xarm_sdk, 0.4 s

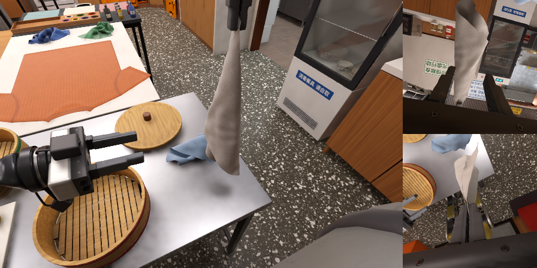R 374 -205 1224, -14 4 -99, -24 -97 0, 2. L 362 -7 1042, 3 -98 -17, 100 3 0, 45. Base. Head -24 48. Camera 112 -32 1322, 61 -27 -74, -41 -91 0
right.set_servo_cartesian([373.6, -204.9, 1223.9, -179.9, 8.1, -14.1])
right.set_gripper_position(14)
left.set_servo_cartesian([362.2, -7.0, 1041.8, 179.2, 79.9, 90.7])
left.set_gripper_position(344)
base.move(0.0, 0.0, 0.0)
head.move(-24.0, 48.1)

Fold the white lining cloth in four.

right.set_servo_cartesian([375.2, -206.0, 1221.8, -179.9, 8.1, 2.8])
right.set_gripper_position(3)
left.set_servo_cartesian([362.2, -7.0, 1042.0, 179.1, 79.9, 90.6])
base.move(-0.3, 0.0, 0.0)
